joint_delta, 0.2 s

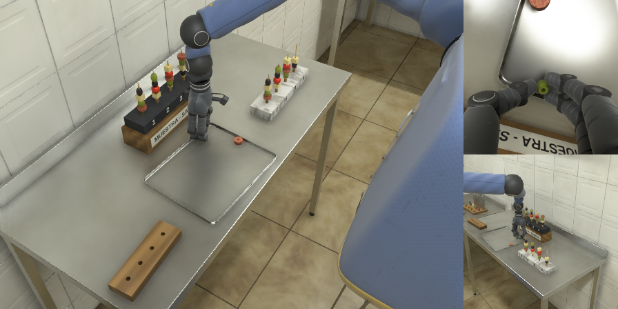R joints 86 36 -111 93 -68 -5 38, 780 -219 28, 0 0 -100, -32 95 -1, 10, tips 0 -17 176, 15 15 178, -15 16 178. Torso joints 853. Base. Camera 46 667 1070, 41 -58 -71, -82 -58 0

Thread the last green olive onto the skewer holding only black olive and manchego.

R508500495504500505504490t500503499i500498499m500497499 T501
